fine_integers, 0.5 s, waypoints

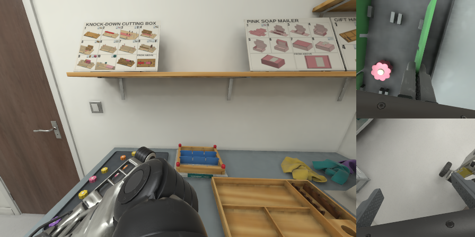R 272 -289 326, -32 -34 -88, -73 68 0, 110. L 10 518 48, 4 17 -98, 98 -22 0, 3. Base. Head 80 18. Camera 56 92 524, 17 94 -31, 98 -17 0
27230,-28900,32644,10671,-24600,2598,11000,953,51847,4796,-23564,-18931,-2080,323,0,0,0,13955,3124

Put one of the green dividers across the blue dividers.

27203,-28924,32675,10672,-24602,2597,11000,3271,53467,11796,-23618,-18868,-2142,32,1,-2,-2,13784,3121
